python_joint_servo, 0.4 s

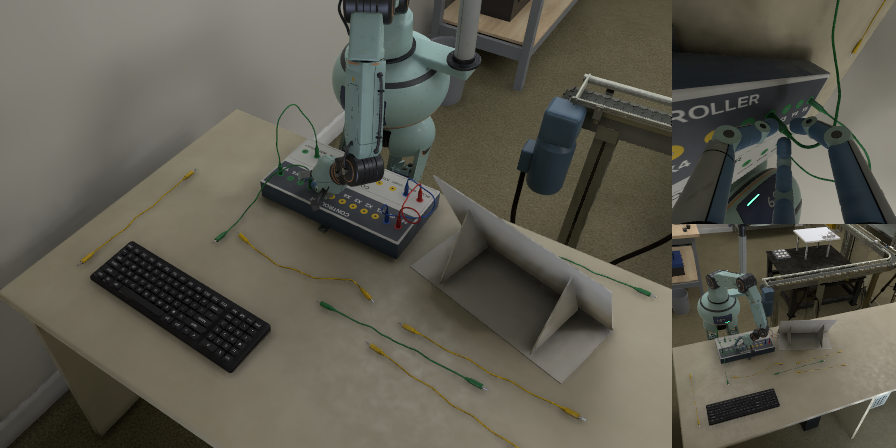R joints -25 57 99 -39 65 165, 380 38 89, -24 -72 -65, -19 -62 76, 16, tips 0 -16 146, 14 8 147, -14 8 147. Torso joints 311. Base. Camera 1336 759 1147, -58 -39 -71, -56 83 0
arm.servo_j([-0.441, 0.995, 1.721, -0.688, 1.142, 2.886])
arm.gripper.move(0.016)
arm.move_thumb(0.000, -0.016, 0.146)
arm.move_index(0.014, 0.008, 0.147)
arm.move_middle(-0.014, 0.008, 0.147)
torso.move(0.311)
base.move(0.000, 0.000, 0.000)

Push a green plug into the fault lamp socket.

arm.servo_j([-0.452, 0.972, 1.715, -0.670, 1.165, 2.870])
arm.move_thumb(0.000, -0.016, 0.147)
arm.move_index(0.014, 0.009, 0.147)
